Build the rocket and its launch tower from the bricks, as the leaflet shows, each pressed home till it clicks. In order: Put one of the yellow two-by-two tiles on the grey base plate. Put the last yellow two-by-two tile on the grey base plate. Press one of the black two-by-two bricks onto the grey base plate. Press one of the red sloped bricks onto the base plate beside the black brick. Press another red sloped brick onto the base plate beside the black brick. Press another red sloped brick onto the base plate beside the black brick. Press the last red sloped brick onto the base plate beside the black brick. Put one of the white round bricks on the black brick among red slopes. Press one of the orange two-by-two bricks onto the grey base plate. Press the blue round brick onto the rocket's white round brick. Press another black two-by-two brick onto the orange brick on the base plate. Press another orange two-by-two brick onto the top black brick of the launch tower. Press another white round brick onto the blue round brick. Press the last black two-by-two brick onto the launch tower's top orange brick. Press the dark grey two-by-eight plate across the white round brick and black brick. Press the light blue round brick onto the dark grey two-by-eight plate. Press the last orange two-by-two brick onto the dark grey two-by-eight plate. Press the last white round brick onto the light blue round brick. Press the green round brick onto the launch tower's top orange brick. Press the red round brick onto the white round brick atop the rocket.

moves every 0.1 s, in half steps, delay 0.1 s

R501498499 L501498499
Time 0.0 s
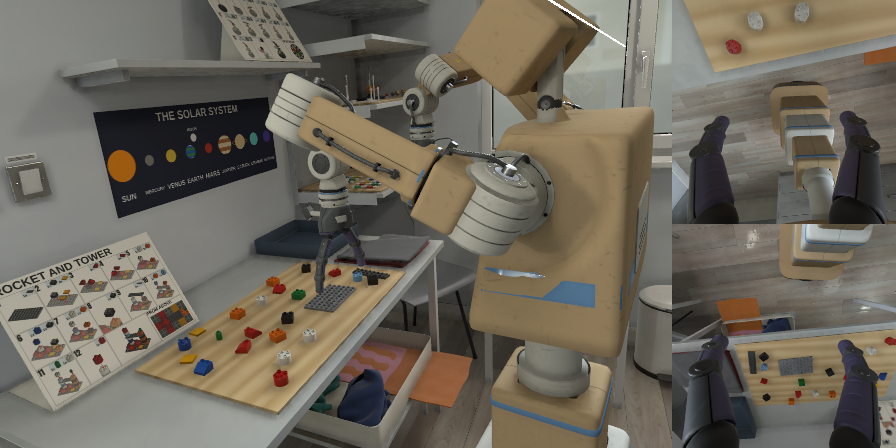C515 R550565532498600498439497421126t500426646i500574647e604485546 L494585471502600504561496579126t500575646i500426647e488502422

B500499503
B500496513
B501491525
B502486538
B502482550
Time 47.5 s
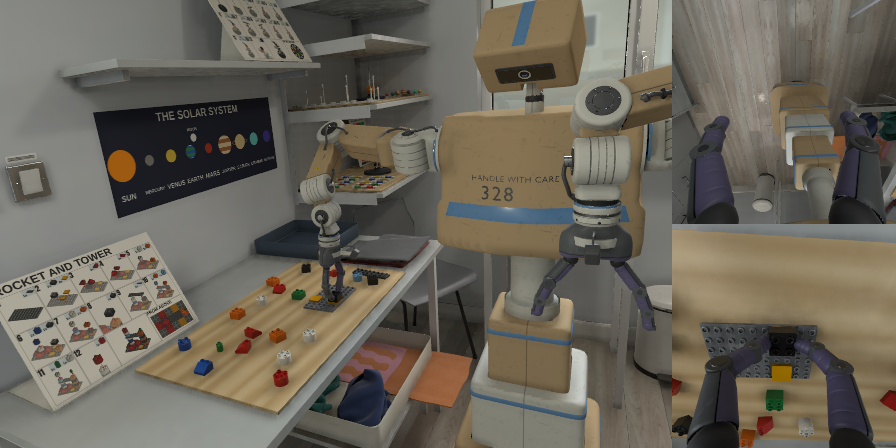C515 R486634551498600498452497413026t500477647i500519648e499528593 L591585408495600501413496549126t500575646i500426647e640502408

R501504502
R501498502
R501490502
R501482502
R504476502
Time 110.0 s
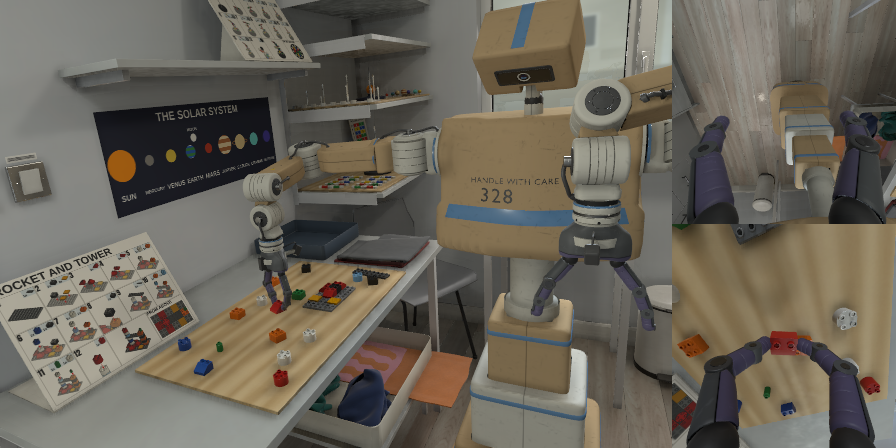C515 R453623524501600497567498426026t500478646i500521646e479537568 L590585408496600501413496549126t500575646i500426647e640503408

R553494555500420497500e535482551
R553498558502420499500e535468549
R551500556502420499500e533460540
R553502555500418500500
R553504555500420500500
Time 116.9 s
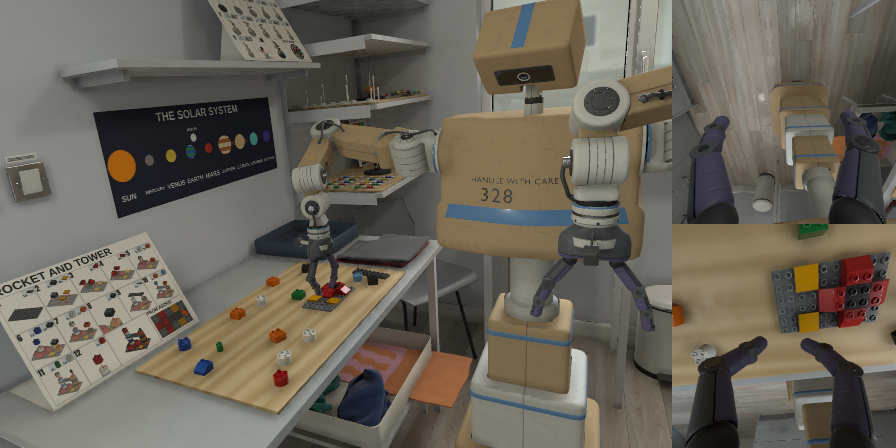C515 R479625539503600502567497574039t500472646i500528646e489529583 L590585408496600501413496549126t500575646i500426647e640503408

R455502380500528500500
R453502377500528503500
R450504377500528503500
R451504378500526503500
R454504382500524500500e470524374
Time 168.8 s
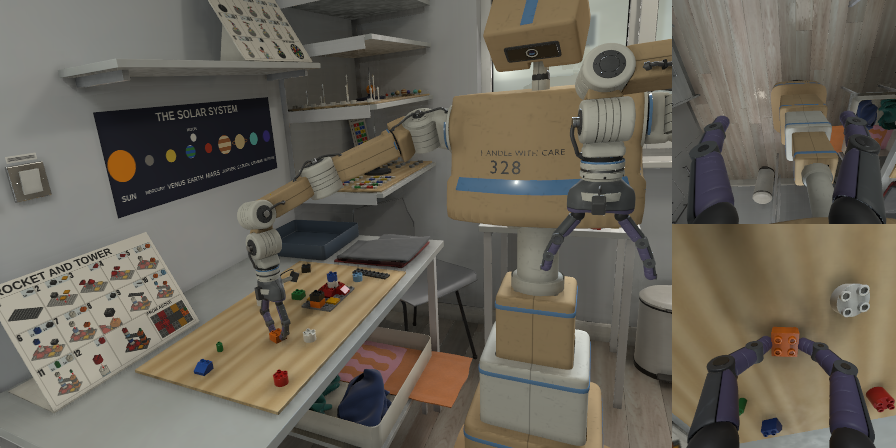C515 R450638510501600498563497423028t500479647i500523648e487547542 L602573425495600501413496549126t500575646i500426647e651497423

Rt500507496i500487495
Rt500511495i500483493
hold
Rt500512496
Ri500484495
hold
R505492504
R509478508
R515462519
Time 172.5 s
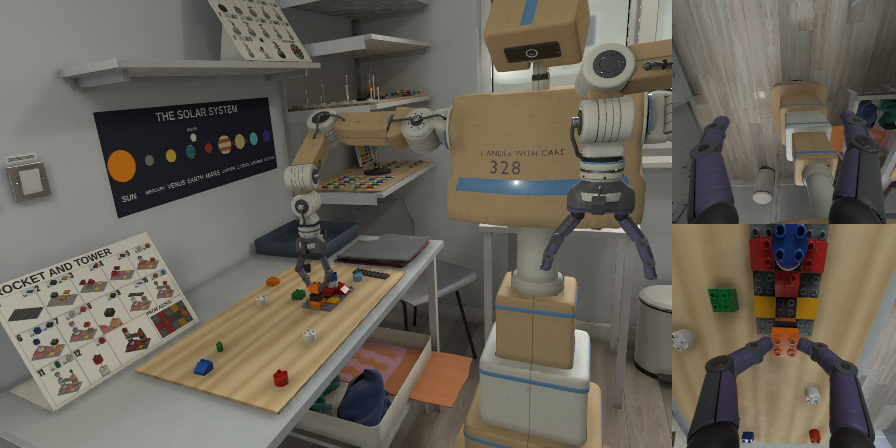C515 R475625550501600498587498451026t500479646i500522646e493520590 L602573425496600501413496549126t500575646i500426647e651497423

R503498500
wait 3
R503498500
R503502500
R503504500
R504506502
R504508502
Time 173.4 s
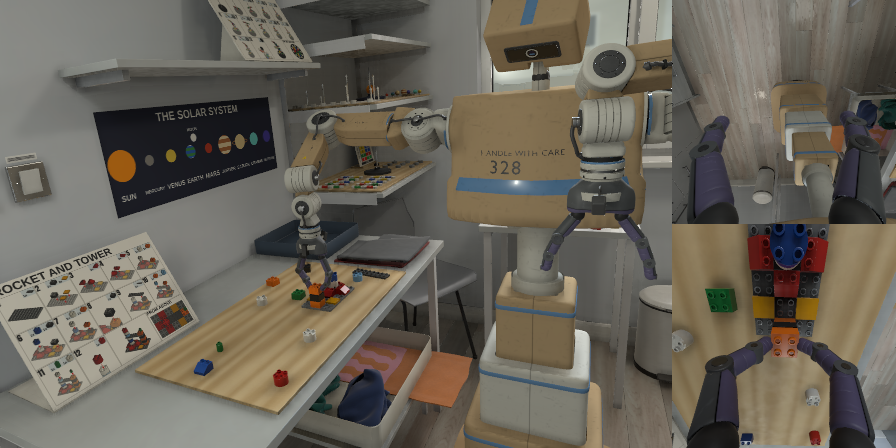C515 R475626550502600498587498451025t500480645i500522646e492520589 L602573425496600501413496549126t500575646i500426647e651497423

R501510502
R501512502
R503510500
hold
hold
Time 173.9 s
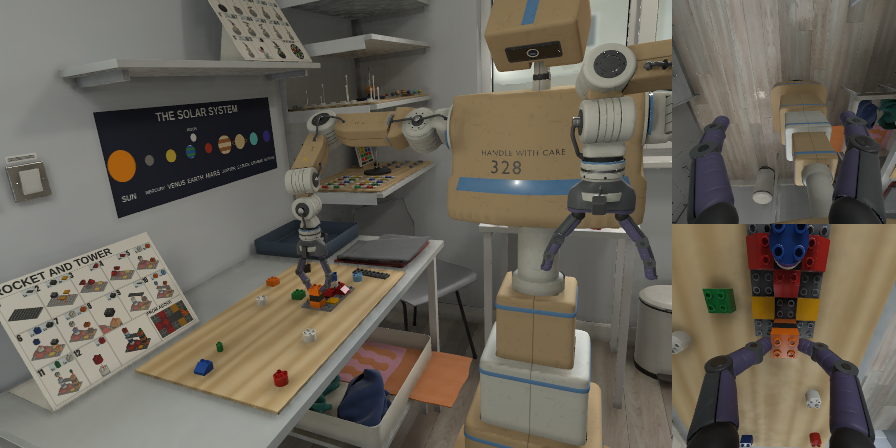C515 R475627550501600498587498451025t500479645i500521645e492521589 L602573425495600501413496549126t500575646i500426647e651497423

R501502502
R503498500
R503498500
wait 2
R503496500
hold
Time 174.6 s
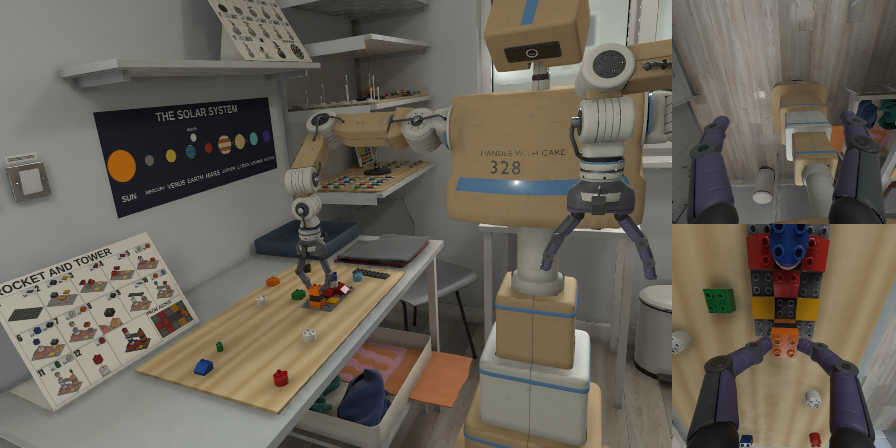C515 R475627550502600498587498451025t500479645i500521646e492521589 L602573425496600501413496549126t500575646i500426647e651497423

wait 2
Rt500511497i500484495
Rt500502500i500497500
Rt500498500i500502500
Rt500497500i500504500
Rt500497499
hold
Rt500498500
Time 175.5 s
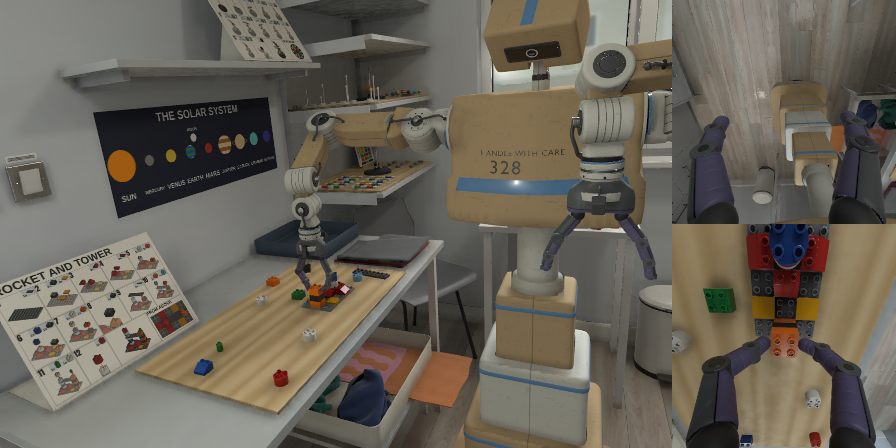C515 R475627550502600498587498451033t500476646i500525646e492521589 L602573425496600501413496549126t500575646i500426647e651497423

Ri500501500
Rt500498501
Ri500501500
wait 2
R501476502t500499500i500501500
R502456496
R500448470
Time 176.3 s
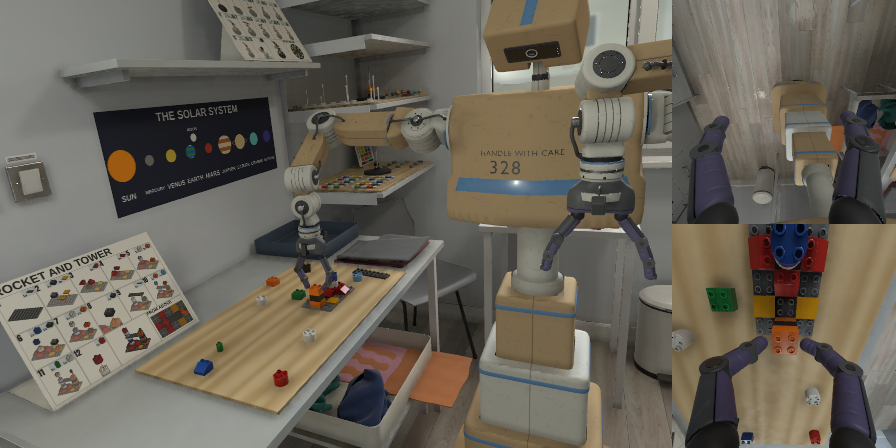C515 R475624550501600498587498451038t500472646i500527646e492520589 L601573425496600501413496549126t500575646i500426647e651497423

R497454437
R493484406
R493516392
R494534384500502497500
R495536385e477570389
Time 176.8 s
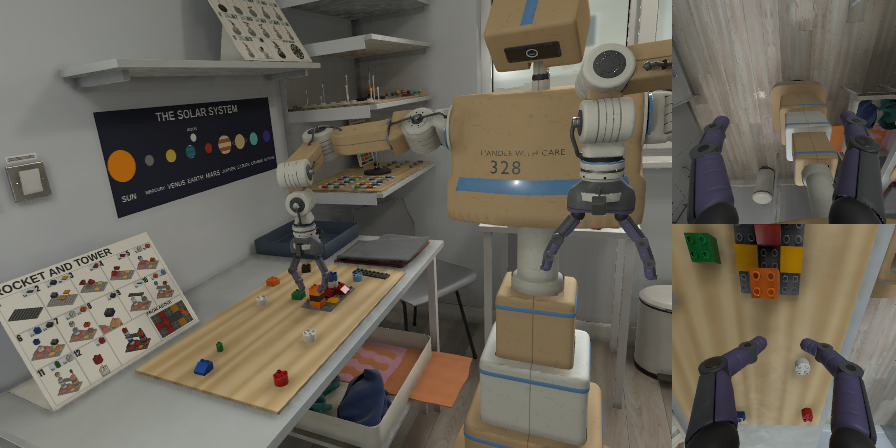C515 R473621530502600498587497451039t500472646i500527646e488529580 L601573425496600501413496549126t500575646i500426647e651497423

R495530395e484542391
R493522409e492520408
R497520437e496510430
R497514464500500503500e499504456
R499506486e500502477
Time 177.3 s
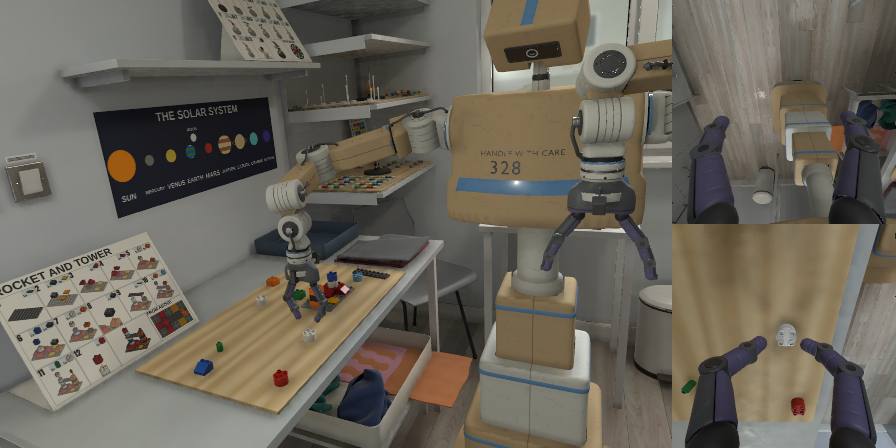C515 R471628508503600498587496450039t500472646i500527646e484540557 L602573425495600501413496549126t500575646i500426647e651497423

R502500496
hold
hold
R504516499
R506534498
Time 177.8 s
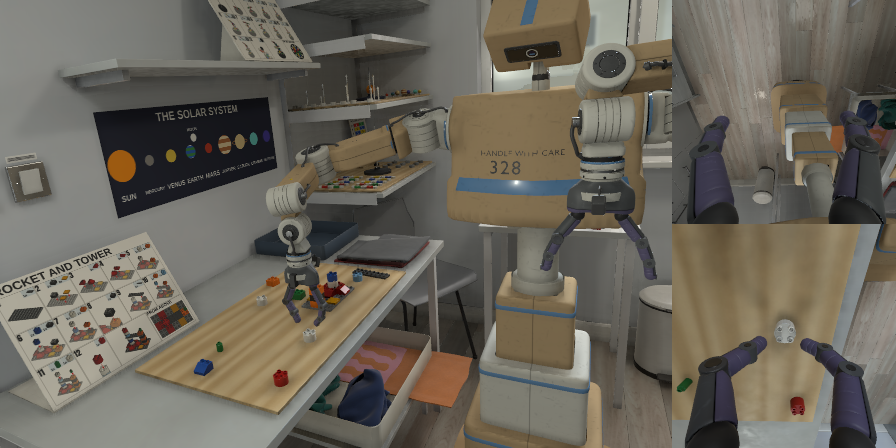C515 R471630506502600498587497450039t500472646i500527646e484540554 L602573425495600501413496549126t500575646i500426647e651497423

R506536498
R503526500500502503500
R502516503
R502510503
R503502500
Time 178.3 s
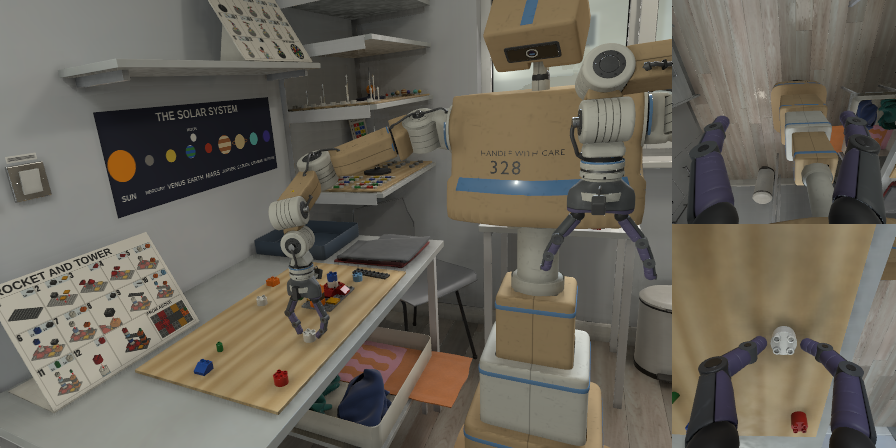C515 R471638506502600498586498450039t500472646i500527646e485544552 L602573425495600501413496549126t500575646i500426647e651497423

hold
R503496500
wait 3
R502496503499498498500t500506500i500495500
Rt500512500i500489500
R501496502500500500500t500512500i500489500
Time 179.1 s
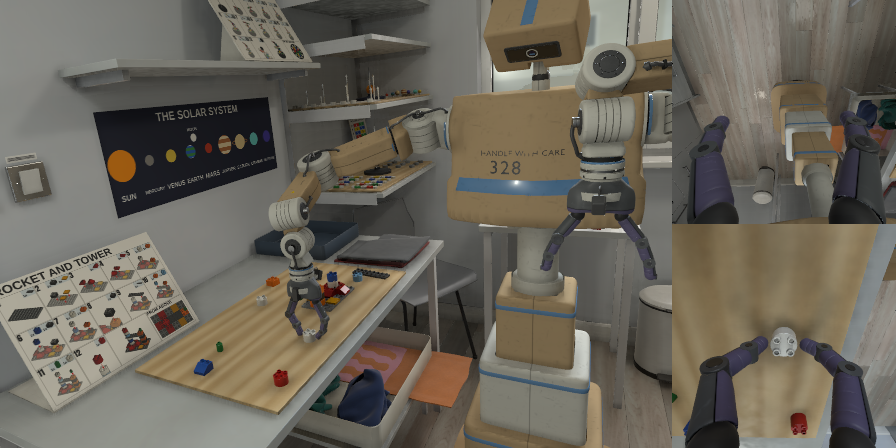C515 R471638506502600498587497451030t500477646i500523646e485544553 L602573425496600501413496549126t500575646i500426647e651497423

Rt500505500i500495500
Rt500503498i500495498
Rt500506497i500489496
Rt500509496i500486495
hold
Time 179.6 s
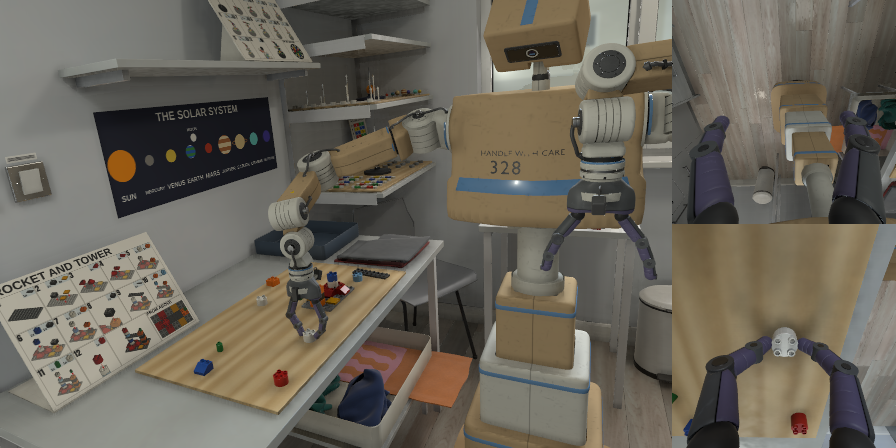C515 R471638506502600498587497450027t500479646i500522647e485544552 L602573425496600501413496549126t500575646i500426647e651497423

Rt500510497i500486496
hold
Ri500486495
R504492502
R502474503
R502448503
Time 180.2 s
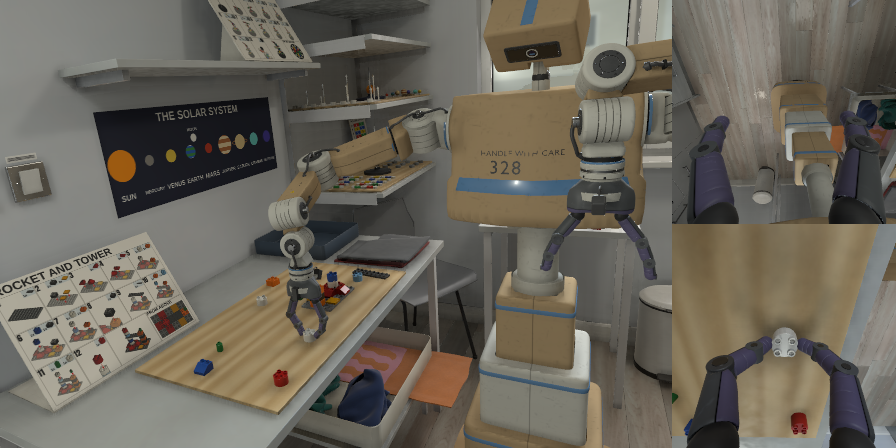C515 R471637506502600498587497450027t500479646i500522646e485544552 L602573425496600501413496549126t500575646i500426647e651497423

R505416506e491456515
R509398518e490436526
R517418558e494440555
R527452598
R533478624
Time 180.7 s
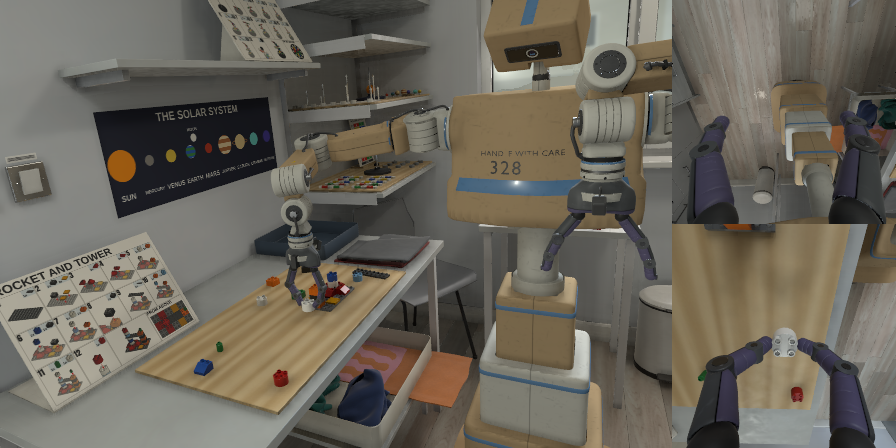C515 R472618514501600498587498450027t500479646i500522646e484532561 L602573425496600501413496549126t500575646i500426647e651497423

R531492628500498497500
R531498628
R532498627
R533496628
R533496624
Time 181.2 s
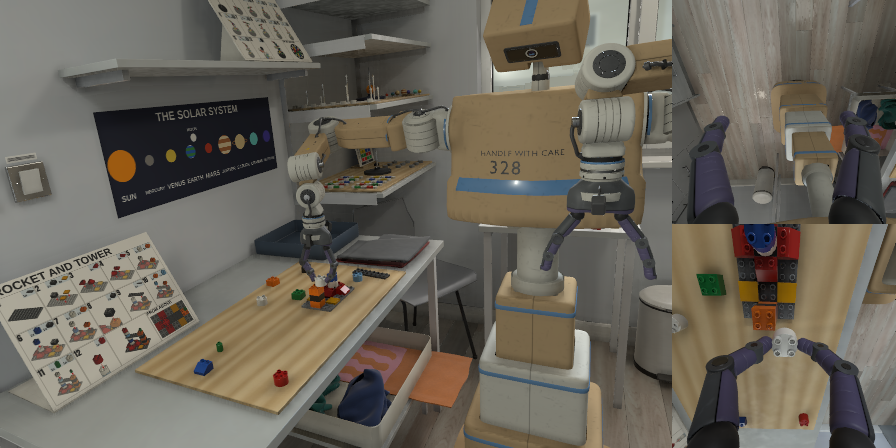C515 R480617546502600498587497451027t500479646i500522646e493524590 L602573425496600501413496549126t500575646i500426647e651497423

R530498614500498500500e563468572
R525500597
R518502569
R513504540
R506504518
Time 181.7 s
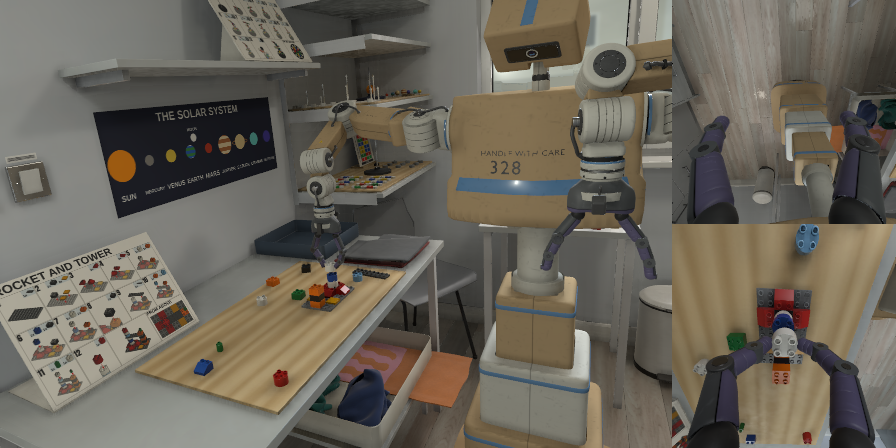C515 R486618570502600497588497452027t500479646i500522646e508515608 L602573425495600501413496549126t500575646i500426647e651497423

hold
hold
hold
R504500502t500514495i500480493
R504504502t500516494i500477491
R503504500
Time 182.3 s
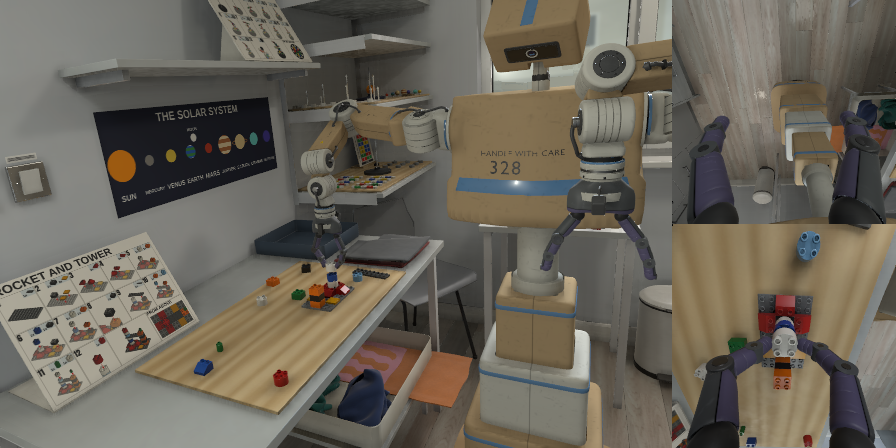C515 R486619572502600498587497452026t500479646i500522646e509515609 L602573425496600501413496549126t500575646i500426647e651497423

R503502500
R503500500i500476491
hold
hold
R502498499502500499500
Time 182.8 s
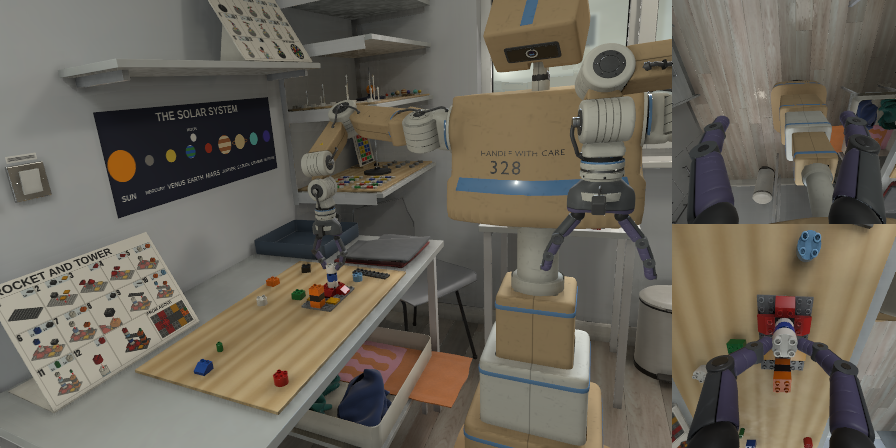C515 R487620572502600498588497452026t500479646i500522646e509515608 L602573425496600501413496549126t500575646i500426647e651497423

R502502499
hold
R504502502
R504502502
R503506500
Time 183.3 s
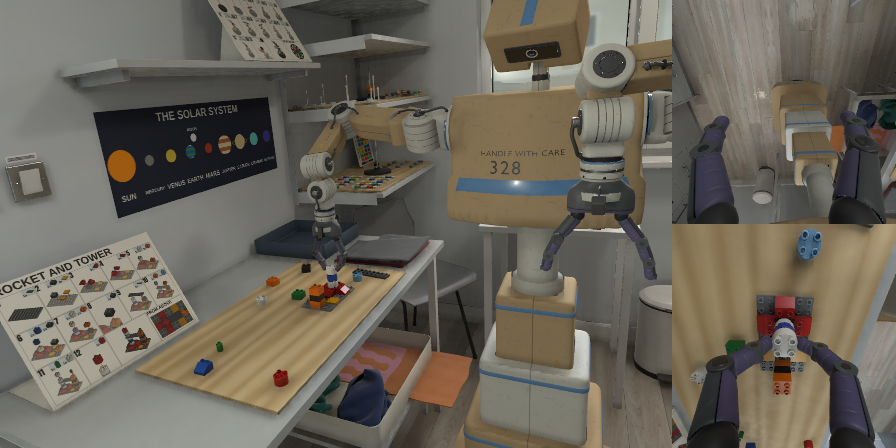C515 R487621571503600498587497452026t500479646i500522646e508516608 L602573425496600501413496549126t500575646i500426647e651497423

R501508502
R501510502
R501512502
R501512502
hold
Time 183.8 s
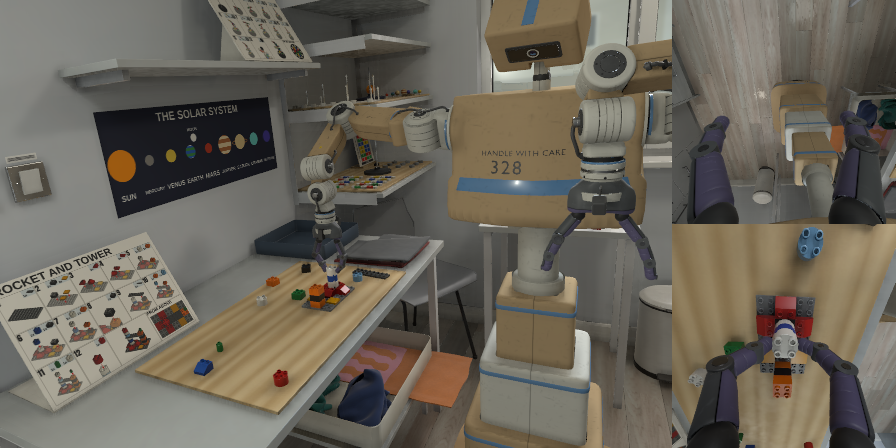C515 R486622571503600498587497452025t500480646i500522646e507516607 L602573425495600501413496549126t500575646i500426647e651497423

hold
R501502502
R501496502
hold
R503498500
hold
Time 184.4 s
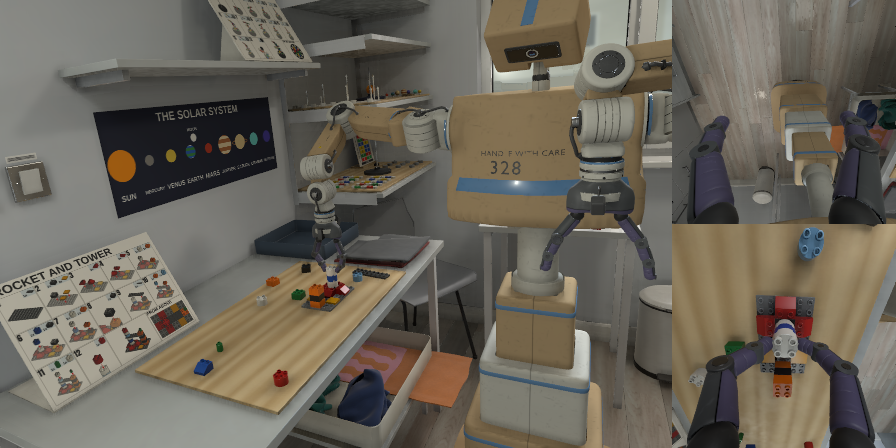C515 R486622572503600498588497452026t500480646i500522646e507516607 L601573425496600501413496549126t500575646i500426647e651497423

hold
Rt500512496i500482494
Rt500504499i500494499
Rt500499500i500501500
Rt500497500i500503500
Rt500496500i500505500
hold
Rt500497500i500502500
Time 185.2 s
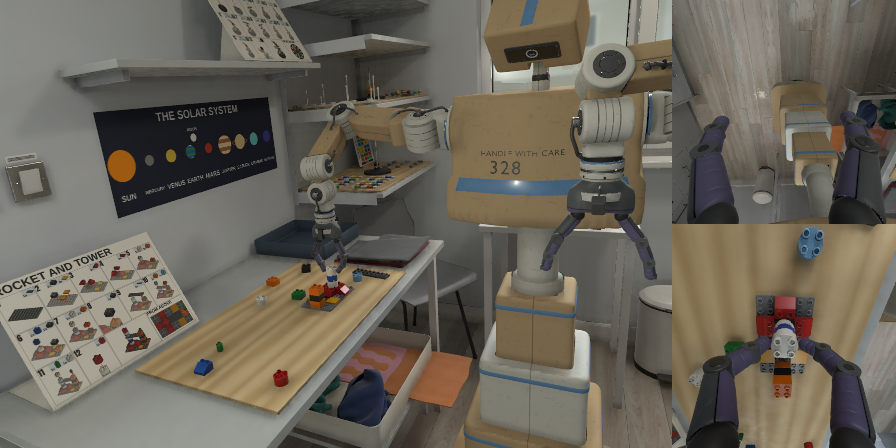C515 R486622572503600498587497452034t500475646i500526647e507516607 L602573425496600501413496549126t500575646i500426647e651497423

Rt500498500
hold
Rt500499500
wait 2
R503476500t500499500i500501500
R499454506500498500500
R487446533500492500500e530484522
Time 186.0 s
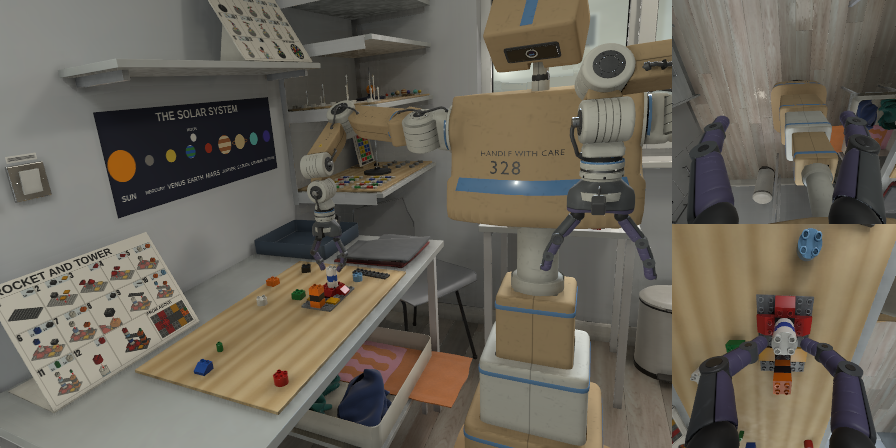C515 R486618572503600498588497452039t500472646i500528647e509514608 L601573425496600501413496549126t500575646i500426647e651497423

R473456564500484500500
R461486591500476500500
R455518605500472500500
R453534609500470500500
R454536611501468502500
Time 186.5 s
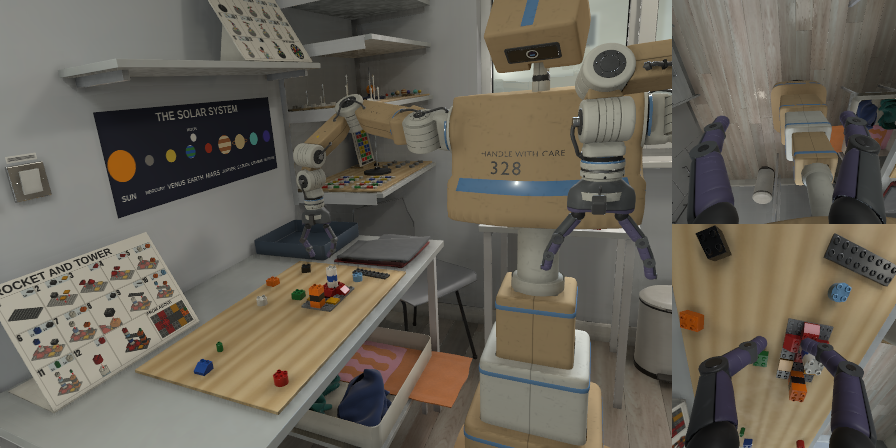C515 R478616591504600498595496468040t500472646i500528647e514512612 L602573425495600501413496549126t500575646i500426647e651497423

R454536611501470502500
R454536611500472503500
R458532603500476503500
R466528584502482503500
R477522558502488503500
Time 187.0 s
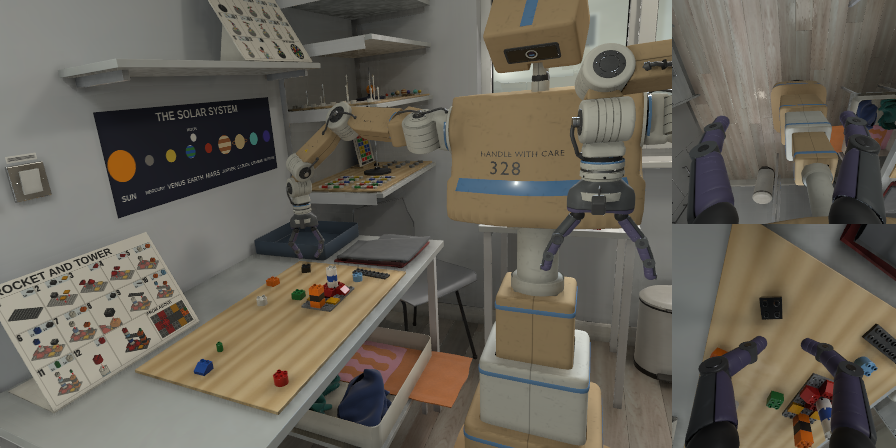C515 R466626620504600499600496493040t500472646i500528647e506519606 L602573425495600501413496549126t500575646i500426647e651497423

R486514534
R495506516
hold
R503498500501500502500
hold
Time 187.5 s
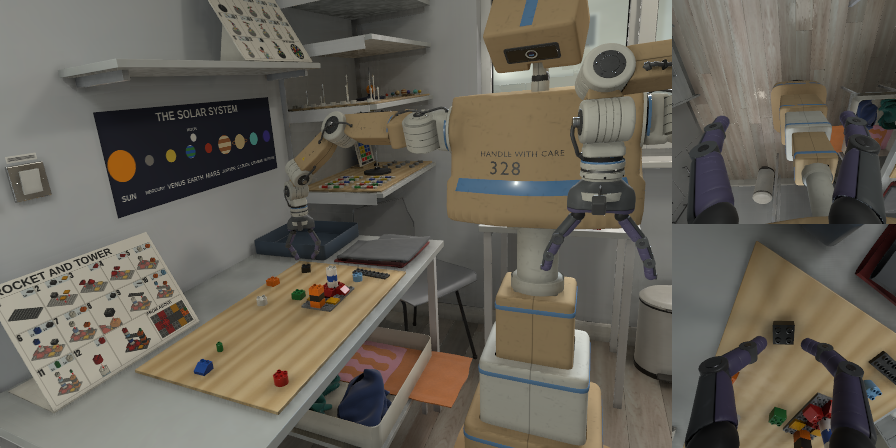C515 R463629625503600499600497495040t500472646i500528647e504522604 L602573425495600501413496549126t500575646i500426647e651497423

R502500499
R502516496500498500500
R498530497501498502500e491536492
R491528505504498505500e503552500
R498522501501500502500e511564501
